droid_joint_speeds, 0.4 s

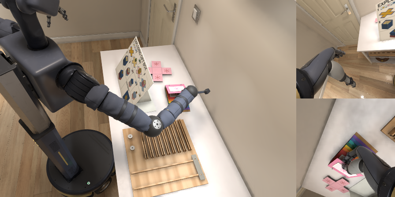R joints 36 53 -34 70 82 -64 127, 627 -395 68, 63 68 -37, -20 -32 -93, 0, tips 15 41 124, 23 53 125, 6 52 125, -10 43 56, -22 42 51. L joints 61 124 -41 142 101 -58 30, 317 374 342, 0 0 -100, -100 0 0, 96, tips 15 12 123, 21 -106 124, 4 -106 125, -13 -107 122, -28 -104 102. Torso joints 720. Base. Camera -168 -729 1002, 50 38 -78, 66 -75 6

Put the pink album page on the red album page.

[0.02, 0.01, -0.02, 0.02, -0.04, -0.04, 0.05, 0.95, 0.001, -0.038, 0.011, 0.003, 0.025, 0.006, 0.000, 0.025, 0.009, 0.000, 0.000, 0.000, 0.000, 0.000, 0.000, 0.00, 0.00, 0.00, 0.00, 0.00, 0.00, 0.00, 0.00, 0.000, 0.000, 0.000, 0.000, 0.000, 0.000, 0.000, 0.000, 0.000, 0.000, 0.000, 0.000, 0.000, 0.000, 0.000, 0.000, 0.000, 0.000, 0.000]
